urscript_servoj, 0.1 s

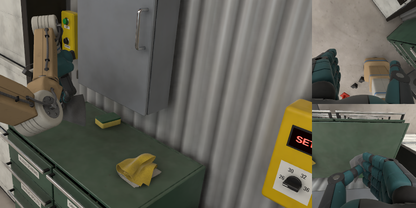R joints 35 36 93 28 -113 -37, 595 -415 174, 22 -14 -97, 70 71 6, 0, tips 0 -16 178, 43 6 182, 14 6 182, -14 6 182, -43 6 182. L joints 49 11 46 13 -92 95, 655 242 -13, 0 0 -100, 0 -100 0, 156, tips 0 97 180, 43 -93 183, 14 -93 183, -14 -93 183, -43 -93 183. Torso joints 680. Camera -474 -667 634, 91 -8 -40, -4 -99 9
servoj([0.6062, 0.6218, 1.6210, 0.4964, -1.9798, -0.6409]) # right
rq_move(255) # right
set_thumb([0.000, -0.016, 0.178]) # right
set_index([0.043, 0.006, 0.182]) # right
set_middle([0.014, 0.006, 0.182]) # right
set_ring([-0.014, 0.006, 0.182]) # right
set_little([-0.043, 0.006, 0.182]) # right
servoj([0.8482, 0.1934, 0.7943, 0.2277, -1.6137, 1.6657]) # left
rq_move(0) # left
set_thumb([0.000, 0.097, 0.180]) # left
set_index([0.043, -0.093, 0.183]) # left
set_middle([0.014, -0.093, 0.183]) # left
set_ring([-0.014, -0.093, 0.183]) # left
set_little([-0.043, -0.093, 0.183]) # left
set_torso([0.680])

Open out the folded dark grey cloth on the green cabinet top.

set_thumb([0.000, -0.011, 0.176]) # right
set_index([0.043, 0.004, 0.181]) # right
set_middle([0.014, 0.004, 0.181]) # right
set_ring([-0.014, 0.004, 0.181]) # right
set_little([-0.043, 0.004, 0.181]) # right
